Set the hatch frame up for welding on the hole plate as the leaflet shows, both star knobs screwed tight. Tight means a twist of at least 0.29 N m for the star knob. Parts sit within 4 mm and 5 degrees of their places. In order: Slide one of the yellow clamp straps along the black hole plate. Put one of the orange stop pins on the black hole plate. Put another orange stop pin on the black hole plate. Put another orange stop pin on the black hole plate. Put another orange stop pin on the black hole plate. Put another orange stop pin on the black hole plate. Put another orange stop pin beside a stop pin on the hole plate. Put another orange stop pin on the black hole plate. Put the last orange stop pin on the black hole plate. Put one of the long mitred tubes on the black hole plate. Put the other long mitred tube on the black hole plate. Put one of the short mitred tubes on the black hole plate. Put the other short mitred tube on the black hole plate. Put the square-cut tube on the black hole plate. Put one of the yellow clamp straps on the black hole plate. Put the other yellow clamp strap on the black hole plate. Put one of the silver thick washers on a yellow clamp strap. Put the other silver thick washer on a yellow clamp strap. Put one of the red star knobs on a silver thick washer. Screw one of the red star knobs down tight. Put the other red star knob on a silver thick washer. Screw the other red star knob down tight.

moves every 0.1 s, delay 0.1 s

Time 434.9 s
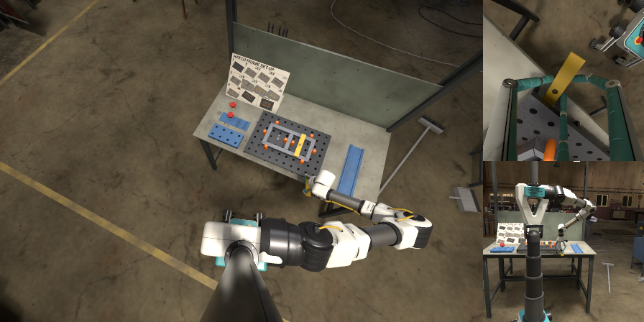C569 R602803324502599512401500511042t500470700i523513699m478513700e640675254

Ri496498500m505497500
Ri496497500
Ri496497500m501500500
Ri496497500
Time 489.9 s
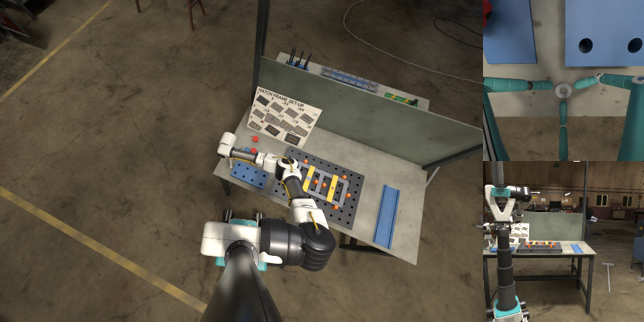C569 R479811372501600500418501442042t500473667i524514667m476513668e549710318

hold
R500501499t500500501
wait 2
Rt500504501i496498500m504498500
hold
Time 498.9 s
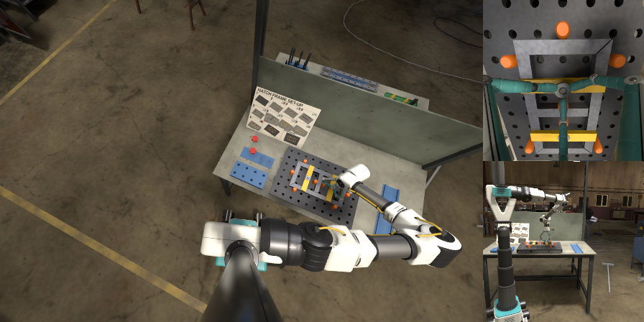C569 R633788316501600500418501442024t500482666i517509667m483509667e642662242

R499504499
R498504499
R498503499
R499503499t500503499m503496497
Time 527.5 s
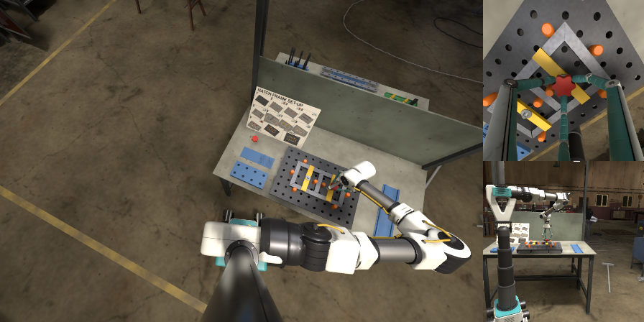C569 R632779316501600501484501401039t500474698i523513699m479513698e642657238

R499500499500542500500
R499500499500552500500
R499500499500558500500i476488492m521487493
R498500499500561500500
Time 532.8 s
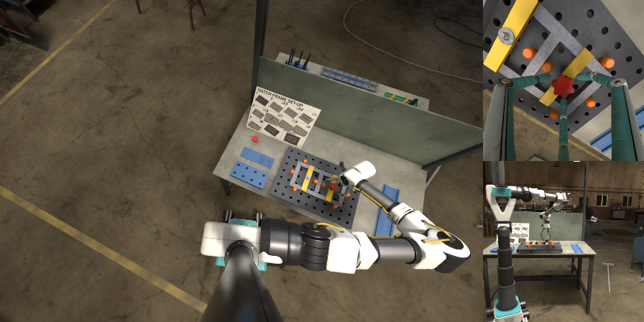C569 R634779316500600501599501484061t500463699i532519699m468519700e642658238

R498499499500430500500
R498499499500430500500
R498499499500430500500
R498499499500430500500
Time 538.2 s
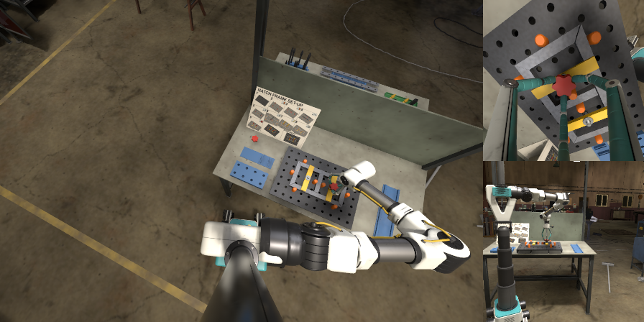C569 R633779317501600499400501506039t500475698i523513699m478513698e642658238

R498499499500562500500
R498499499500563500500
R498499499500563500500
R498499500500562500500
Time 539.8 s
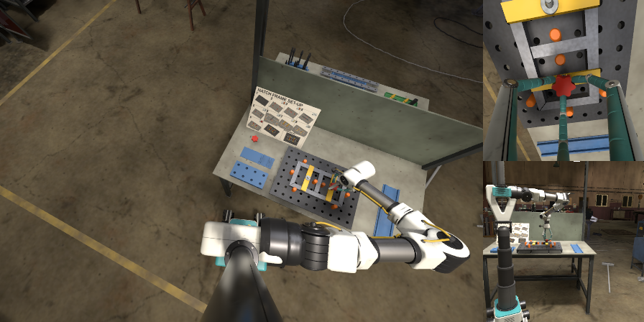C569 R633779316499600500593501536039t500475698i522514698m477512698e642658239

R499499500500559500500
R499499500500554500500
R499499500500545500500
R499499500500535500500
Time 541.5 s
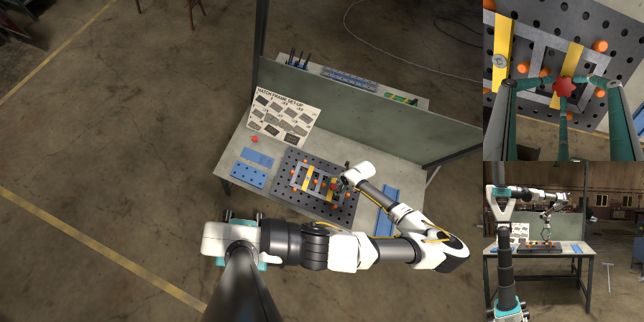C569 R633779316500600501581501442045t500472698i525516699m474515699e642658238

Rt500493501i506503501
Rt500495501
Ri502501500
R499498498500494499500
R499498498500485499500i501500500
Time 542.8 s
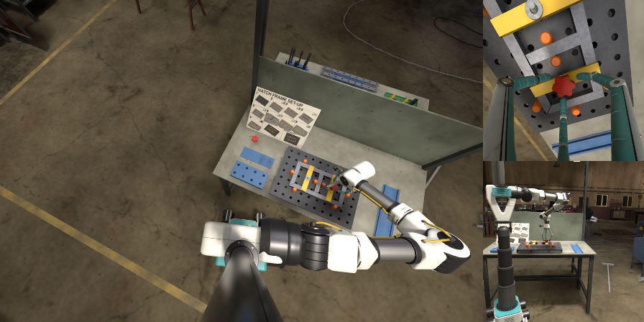C569 R634779316499600501594500535061t500463699i532519700m468518700e642658238

R498499499500430500500
R499499500500430500500
R499499500500429500500
R499498499500429500500
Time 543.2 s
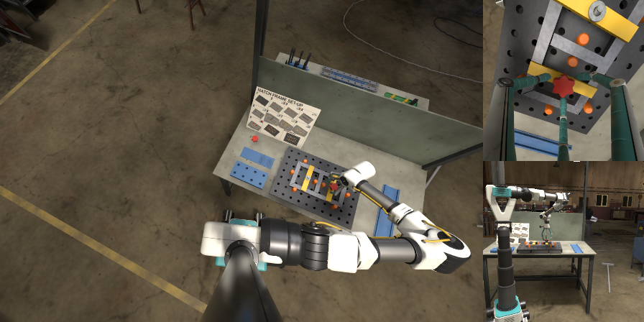C569 R634779316499600500541500591061t500463699i532519700m468518700e642658238

R499498499500430500500
R499499499500430500500
R499499499500430499500
R498499499500429499500
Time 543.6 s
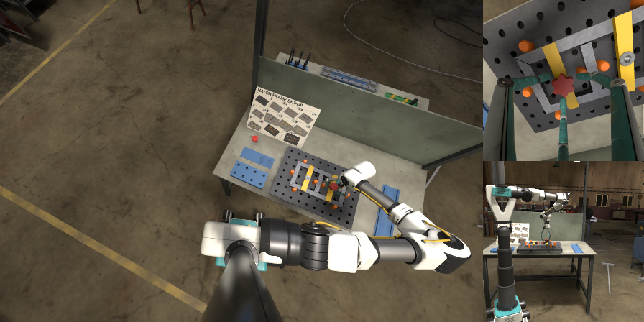C569 R634779317499600499455500589061t500463699i532519700m468518700e642658238

R498499499500429500500
R498498499500430500500
R499498499500430500500
R499498498500430500500
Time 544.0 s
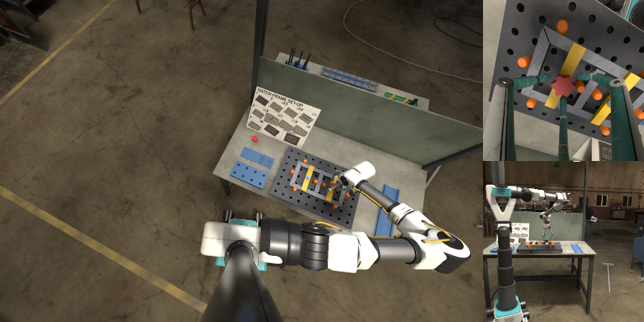C569 R633779317500600499405500530061t500463699i532519700m468518700e642658238

R499499499500430500500
R498499499500430500500
R498499499500429500500
R499499499500430500500
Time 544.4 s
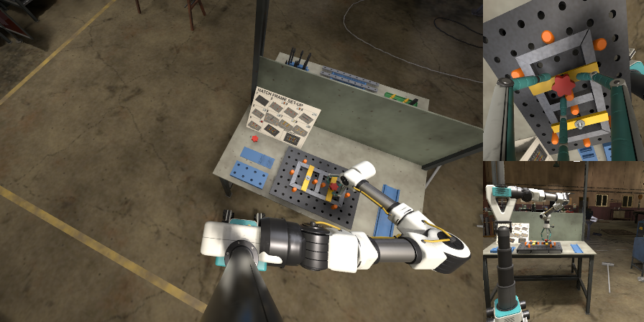C569 R633779316501600499407500463061t500463699i532519700m468518700e642658238

R499499499500434500500
R499499499501441500500t500502500i498499500m502499500
R499498500501452500500t500504499i495497499m505497499
R499498499501464499500t500501500i499499500m501499500
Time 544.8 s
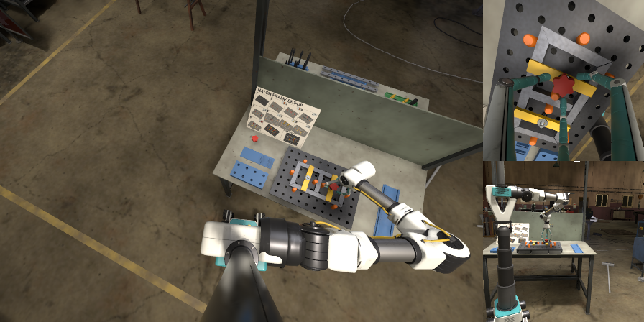C569 R633779316501600500458500409061t500464699i532519700m468518700e642658238

R498498499500478499500t500504500i494496499m506497499
Rt500500501i501500501m499501501
R498498500500496500500i501501500
R499498500t500501500i499500500m501500500
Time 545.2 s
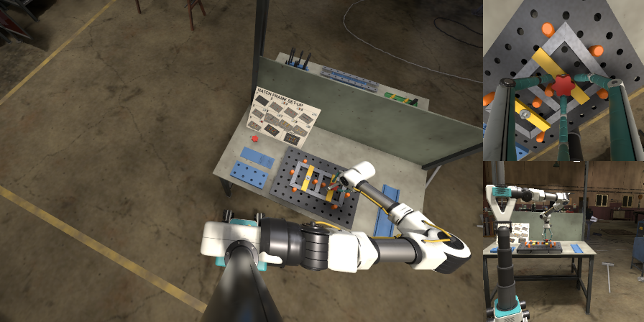C569 R633779316501600500489501401052t500467699i528516699m472516699e642658238

Rt500503499i496498499m504498499
Rt500509498i488493497m512493497
Rt500502500i499499500m502499500
Rt500505499i494496499m506496499
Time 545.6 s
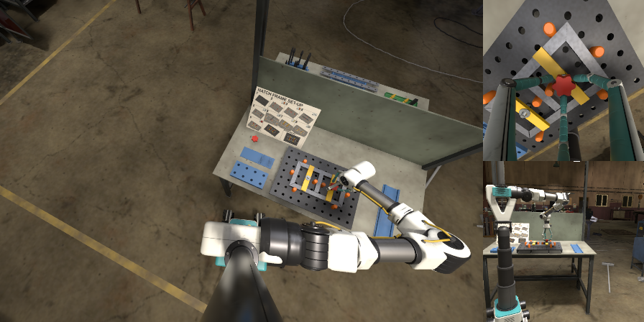C569 R633779316501600501490501401044t500471699i524514698m476514698e642657238

Rt500498501i502501501m498501501
Rt500500501
Rt500504500i494497499m506497499
Rt500512497i484491495m517491495
Rt500519494i475485491m525485491
Ri476486492
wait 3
R498499499500503500500
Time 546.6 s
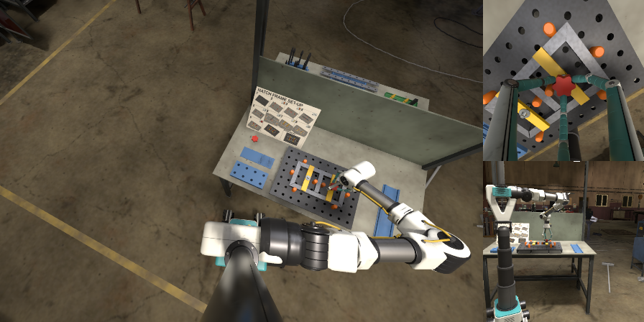C569 R633779316501600501490501401039t500475698i523513699m478513699e642658238

R498499499500509500500
R498499499500519500500
R499500499500530500500
R499500499500541500500
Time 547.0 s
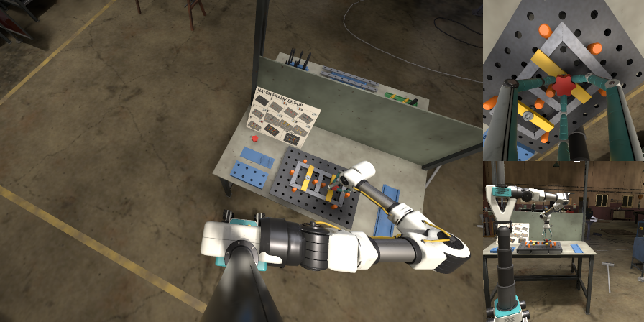C569 R633779316501600500477501403038t500475698i523513699m478513699e642658238

R499500499500551500500
R499500499500557500500
R498500499500560500500
R498500499500562500500i475488492
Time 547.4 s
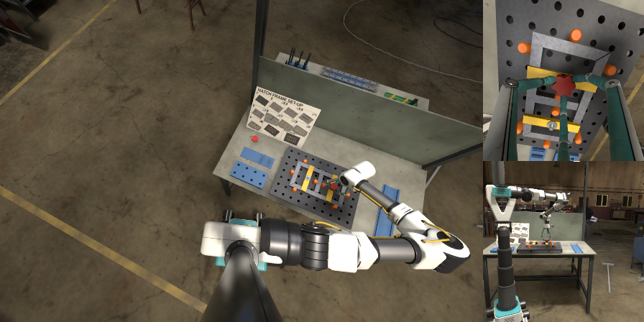C569 R633779316501600500423500436038t500475698i523513699m478513698e642658238

R498499499500562500500
R498499499500562500500
R498499499500562500500
R498500499500562500500
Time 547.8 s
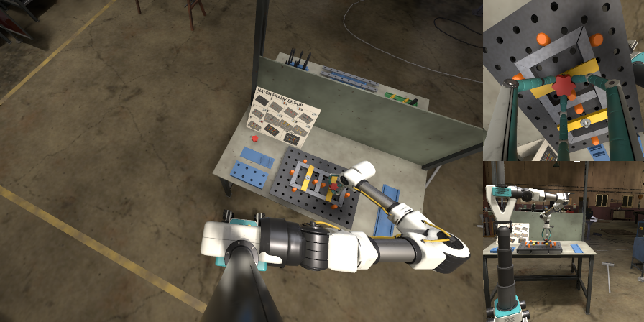C569 R633779317500600499400500501038t500474698i523513699m478513698e642658238

R498500499500562500500
R498499499500562500500
R498499499500563500500
R498499499500563500500
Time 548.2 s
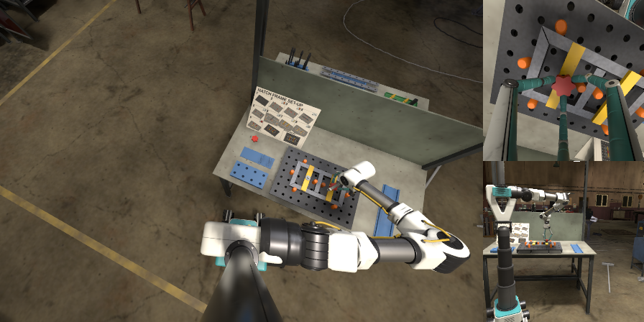C569 R633779317500600499418501558038t500474698i523513699m478512698e642658238

R498499499500563500500
R498499499500562500500
R498499499500562500500
R498500499500562500500
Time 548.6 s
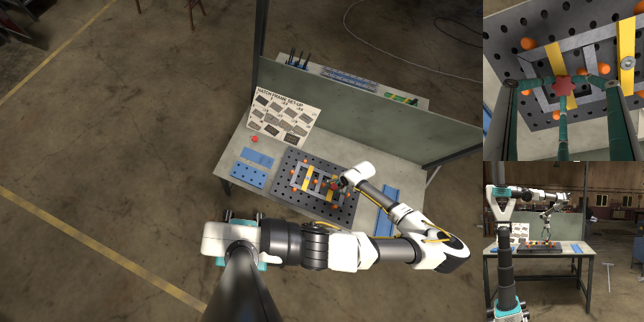C569 R633779317499600499475501597038t500474698i522513699m477512699e642658238

R498499499500562500500
R498499500500562500500
R498499500500562500500
R498499500500562500500
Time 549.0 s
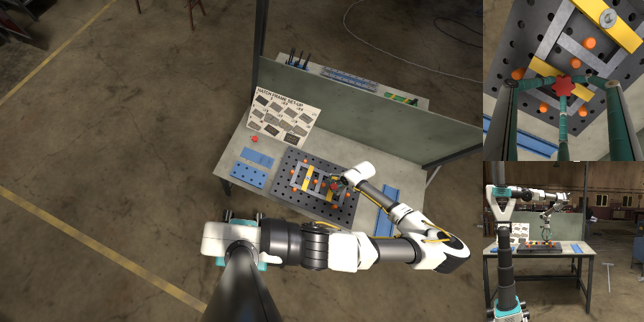C569 R634779316499600500551501586038t500475698i522513699m477512699e642658238

R498499500500563500500
R498499500500563500500
R498499499500562500500
R499499499500562499500
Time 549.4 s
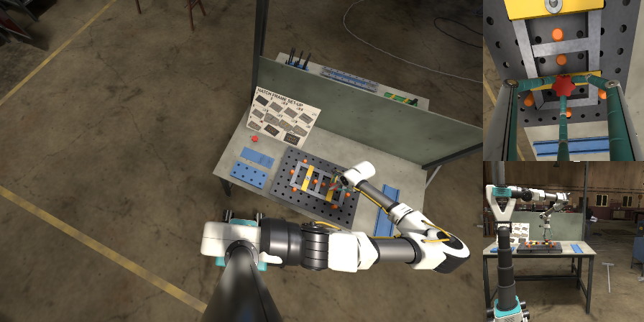C569 R633779316499600500591501540038t500475698i522513699m477513699e642658238

R499499499500561499500
R499499499500558500500
R499499499500553500500
R499499499500543500500
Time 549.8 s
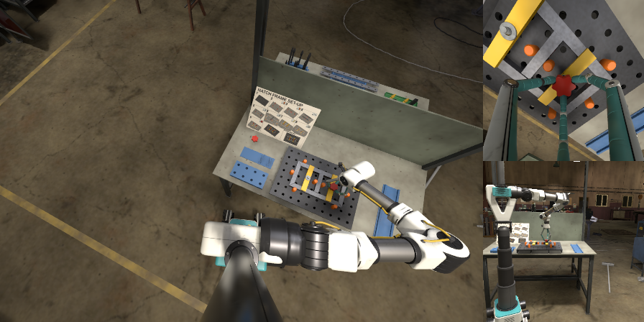C569 R633779316500600501597501475038t500475698i522513699m478513699e642658238

R499500499500532500500t500516496i477487492m524487492
R498500499500520500500
hold
hold
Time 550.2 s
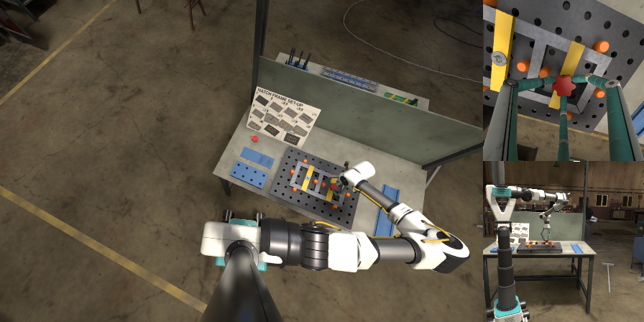C569 R633779316500600501582501443038t500475698i523513699m478513699e642658238

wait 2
R499499499t500515496i477488492m522486492
Rt500507498i489494497m511493497
Rt500499500i500500501m500500501
Ri501500500m499501500
Rt500499500i501501500m499501500
Rt500498500i501501499m499501499
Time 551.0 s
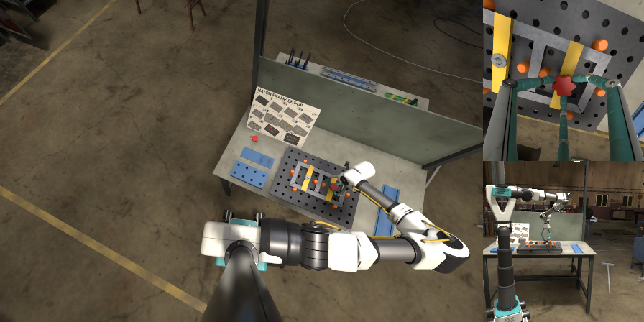C569 R633780316500600501581501441043t500473698i525514699m476514699e642658238

Rt500497500i502502500m498502500
Rt500491500i507504500m493504500
Rt500492501m493504501
hold
Ri502501501
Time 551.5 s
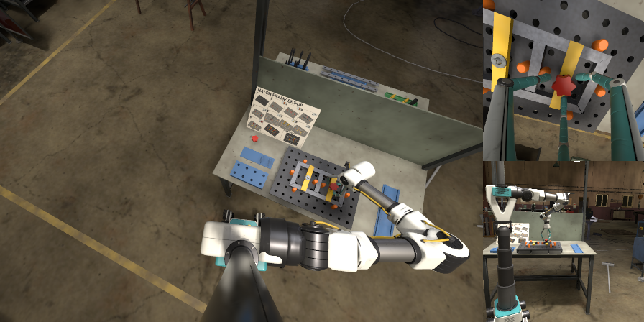C569 R633780315500600501581501441059t500464699i531518699m470518699e642658238

R499499500500495500500m499500500
R499499500500487500500m499500500
R499499500500475500500
R499498499501463499500
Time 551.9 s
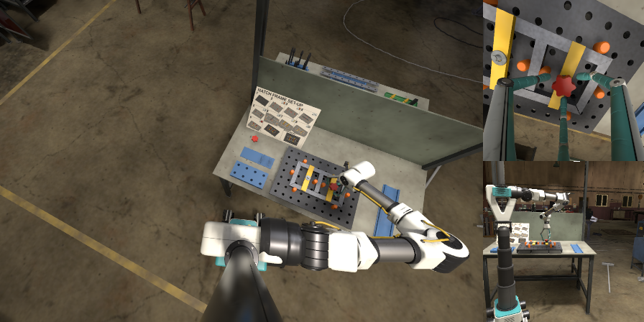C569 R633780316500600501588501452061t500463699i532518700m468519700e642658238

R499498499501451500500
R499498499500441500500
R498499499500435500500
R498499499500432500500
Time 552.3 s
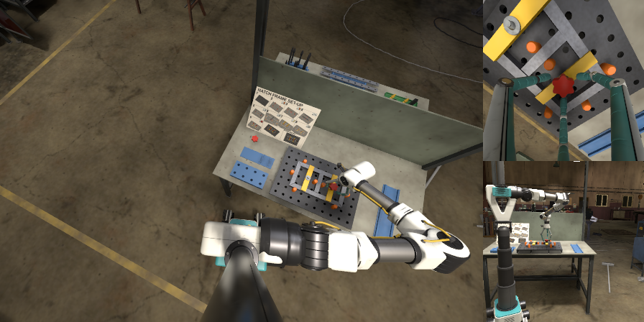C569 R634780316499600501600501501061t500463699i532518700m468519700e642658238

R498499499500430500500
R498499499500430500500
R499499499500430500500
R499499499500430499500
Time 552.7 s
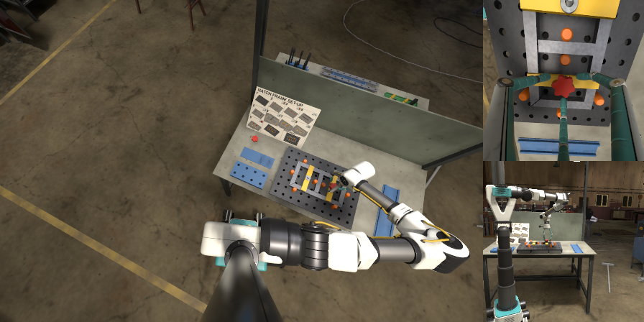C569 R634780316499600500563501578061t500463699i532518700m468519700e642658238

R499498498500429499500
R499498498500429500500
R499498499500430500500
R499498500500430500500
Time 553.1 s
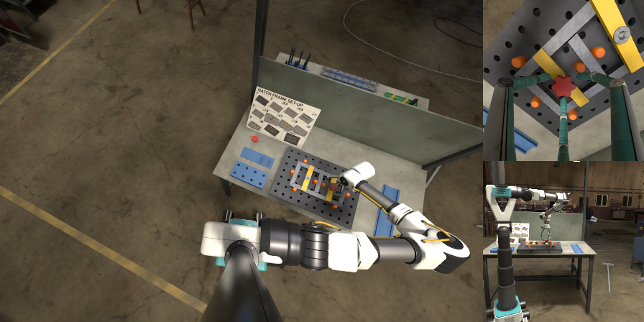C569 R634780316499600499498501600061t500463699i532518700m468519700e642658238

R498499500500430500500
R498498499500429500500
R498499499500429500500
R499498499500430500500
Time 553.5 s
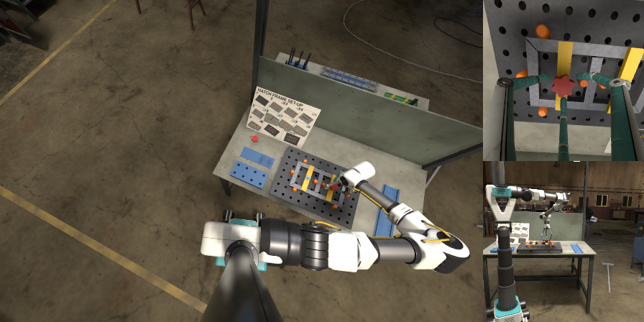C569 R633780317500600499428500569061t500463699i532518700m468519700e642658238

R499499499500430500500
R498499499500430499500
R498499499500430499500
R498498499500430500500
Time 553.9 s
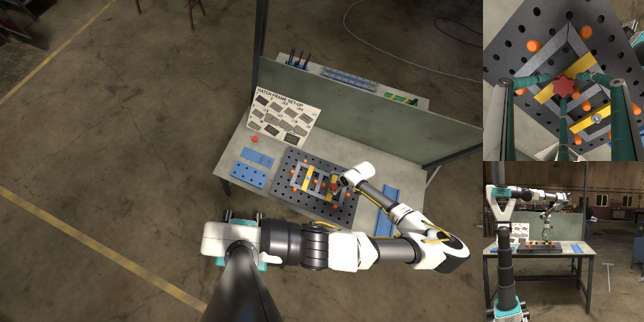C569 R633780316501600499401501487061t500463699i532518700m468519700e642658238

R498498499500429500500
R499498500500429500500
R499498500500433500500
R500499500500439500500i499500500
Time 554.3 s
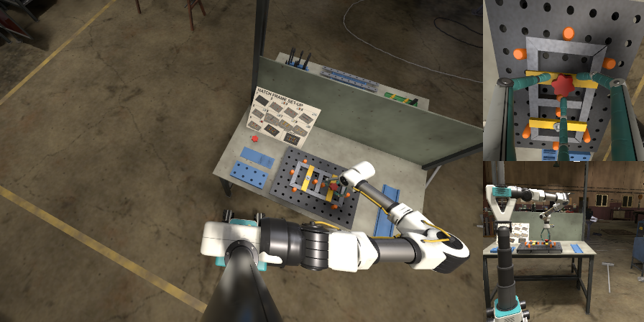C569 R632780316501600500432500427061t500463699i532518700m468519700e642658238

R499499500500449500500t500503500i496498499m504498499
R499499499501460500500t500511498i486492497m514492497
R498499499501473500500t500503499i495497499m505497499
Rt500499501i502501501m497501501
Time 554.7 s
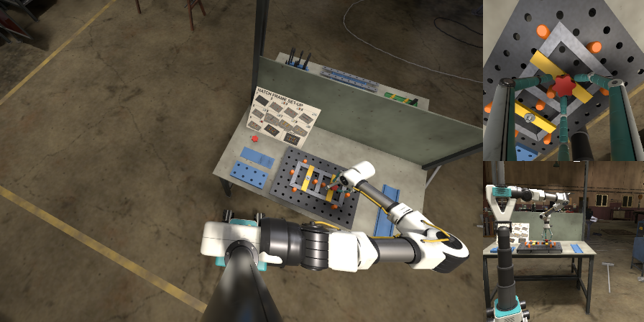C569 R633780316501600501485501401044t500471698i524514698m476513698e642658238

Ri506503502m493504502
Ri502501501m498501501
Rt500501500m501500500
Rt500508498i490494498m510495498
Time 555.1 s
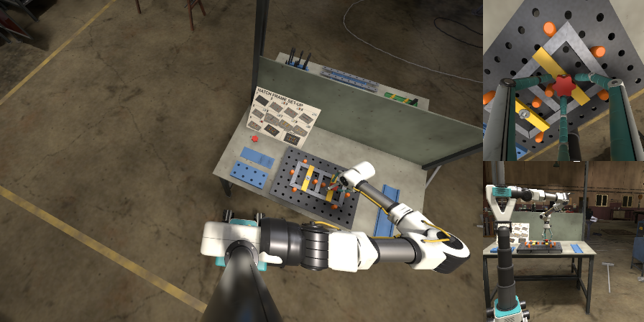C569 R633780316501600501490501401054t500466700i529516700m471516699e642658238

Rt500503500i497498500m502499500
Rt500506499i492496498m507496499
Rt500499501i501501500m498501501
Rm499500500
Rt500504501
Rt500505500
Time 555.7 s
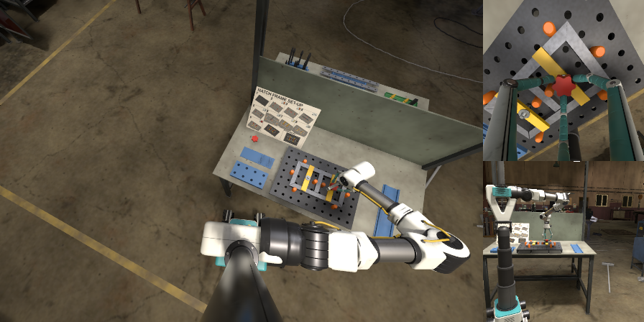C569 R632780316501600501490501401045t500471700i525515699m475514699e642658238

Rt500505500
Rt500506498i493496499m507496499
Rt500515495i481489495m518490495
Rt500524491i471483489m529484489
Rt500525491i470482488m529483488
R499498498
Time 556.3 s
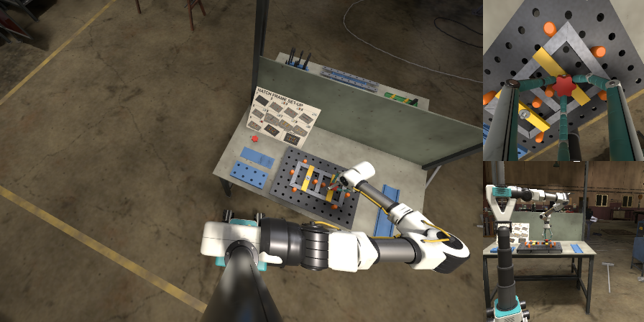C569 R632780316501600501490501401038t500476698i524514699m478513698e642658238

Rm528483489
Rt500523492
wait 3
R499498498500504500500
R499499498500509500500
R499499498500515500500
R499499498500522499500
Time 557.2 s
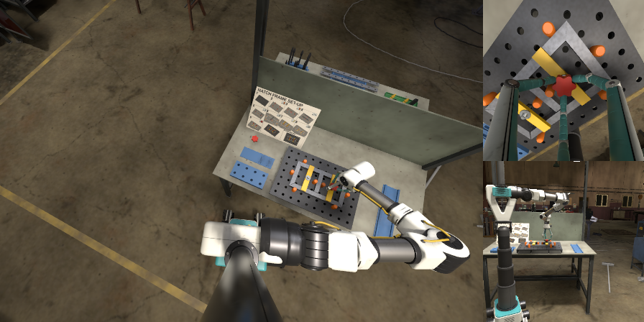C569 R632780316501600501484501401038t500476698i524513699m478512698e642658238

R499500498500532499500
R499500497500541500500
R499500497500551500500
R499500497500557500500
